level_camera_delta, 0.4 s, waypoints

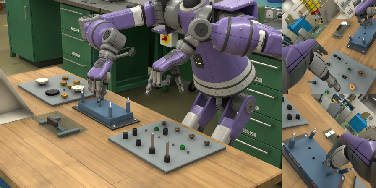R -142 596 1587, -4 100 -4, -51 -6 -86, 0, tips 16 36 125, 16 55 126, 7 45 63, -10 43 55. L 77 499 1397, 0 100 0, 97 0 24, 70, tips 15 12 123, 15 -101 125, 7 -44 74, -10 -40 66. Base. Camera 662, 0 34 94, 100 -1 0

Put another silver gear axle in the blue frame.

R500487500500500500506t500494500i500507500m500499501r500499502 L500500500500500500499t500500500i500496498m500500499r500500500 B500500500
